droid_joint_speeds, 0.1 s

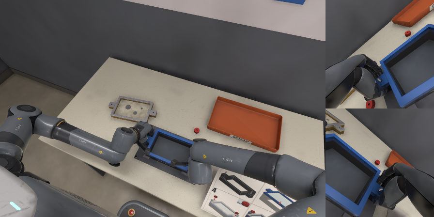R joints 94 68 -121 127 -150 51 -72, 442 -174 917, 0 0 -100, 100 2 0, 26, tips 16 24 124, 25 67 125, 6 66 125, -14 43 56. L joints 42 54 -83 129 9 -78 95, 444 66 916, 0 0 -100, -100 1 0, 26, tips 16 -25 123, 25 -67 124, 6 -67 124, -13 -42 57. Torso joints 747. Base. Camera 156 -164 1699, 50 24 -83, 39 -92 -3

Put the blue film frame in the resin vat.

[-0.02, 0.00, 0.02, -0.01, 0.01, 0.03, 0.04, 0.72, 0.000, 0.000, 0.000, 0.000, 0.010, 0.001, 0.000, 0.010, 0.001, 0.000, 0.000, 0.000, 0.00, -0.01, 0.00, -0.02, 0.00, 0.00, 0.00, 0.71, -0.001, 0.011, 0.001, 0.000, -0.010, 0.000, 0.000, -0.010, 0.001, 0.000, 0.000, 0.000, 0.000, 0.000, 0.000, 0.00]
